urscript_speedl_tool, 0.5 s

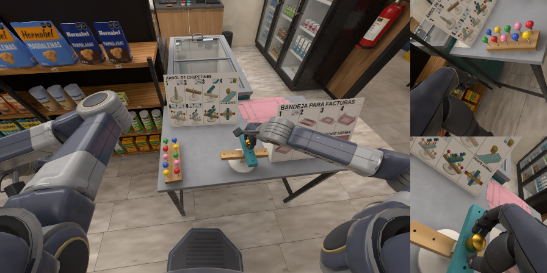R 190 527 377, 1 100 -1, 2 1 100, 33, tips 14 23 123, 24 70 125, 6 71 125, -10 42 56, -22 42 51. L -438 499 226, 0 100 -1, -55 0 -83, 96, tips 15 12 123, 21 -106 124, 4 -106 125, -13 -107 122, -28 -104 102. Base. Head 0 52. Camera 1522, 0 79 61, 100 0 0

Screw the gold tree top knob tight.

speedl(in_tool([-0.002, 0.001, 0.000, 0.01, 0.00, -1.37]), a=5) # right
rq_move(154) # right
set_thumb([0.002, 0.003, 0.001]) # right
set_index([-0.002, -0.003, -0.001]) # right
set_middle([0.000, 0.000, 0.000]) # right
set_ring([0.000, -0.001, 0.012]) # right
set_little([0.001, -0.002, 0.011]) # right
speedl(in_tool([0.000, -0.001, 0.000, 0.00, 0.00, 0.00]), a=5) # left
rq_move(0) # left
set_thumb([0.000, 0.000, 0.000]) # left
set_index([0.000, 0.000, 0.000]) # left
set_middle([0.000, 0.000, 0.000]) # left
set_ring([0.000, 0.000, 0.000]) # left
set_little([0.000, 0.000, 0.000]) # left
set_base([0.000, 0.000, 0.000])
set_head([0.00, 0.00])
